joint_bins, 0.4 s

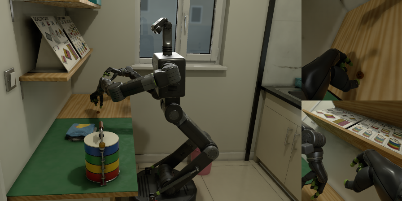R joints -5 29 34 121 100 -55 -48, 422 -320 238, 67 47 -57, 47 33 82, 26, tips 15 18 124, 15 75 125, 7 43 74, -10 40 66, -22 39 59. L joints 72 -6 -87 70 49 -55 33, 477 -210 58, 0 0 -100, -65 76 0, 26, tips 15 -18 125, 15 -75 126, 7 -43 74, -10 -41 66, -21 -39 60. Torso joints 271. Base. Camera 305 1635 700, -11 -94 -31, -99 11 3

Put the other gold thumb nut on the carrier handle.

128 128 128 128 128 128 128 70 128 128 128 128 128 128 128 128 128 128 128 128 128 128 128 127 129 128 129 127 128 128 68 128 128 128 128 128 128 128 128 128 128 128 128 128 128 128 128 128 128 128
